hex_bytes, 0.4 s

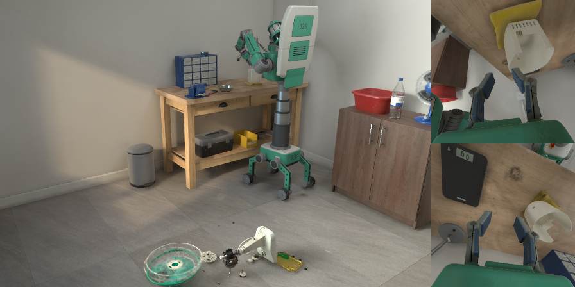R 575 459 3932, 0 100 0, -75 0 -67, 45. L 348 495 3749, 54 82 20, -34 -1 94, 36. Base. Camera 1594, 0 33 94, 100 0 0

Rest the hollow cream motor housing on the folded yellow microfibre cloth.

8008008008008008009CC8377CD6DE800800800B08800800800
